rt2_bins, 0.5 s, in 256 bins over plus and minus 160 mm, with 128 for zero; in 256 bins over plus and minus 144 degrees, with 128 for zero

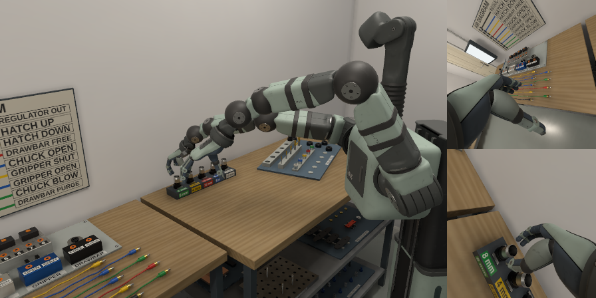R 712 -414 954, -1 0 -100, 87 -49 -1, 37, tips 13 14 104, 20 64 105, 5 65 105, -8 34 56. L 571 72 1155, 0 0 -100, -100 0 0, 81, tips 13 10 103, 18 -89 104, 3 -89 105, -11 -90 102. Base. Camera 508 998 1579, 1 -94 -35, -100 0 -3

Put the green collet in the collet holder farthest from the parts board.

0 55 81 142 128 128 114 137 128 128 128 128 128 128 128 128 128 128 128 128 128 128 128 128 128 128 0 128 128 128 128 128 128 128 128 128 128 128 128 128 128 128
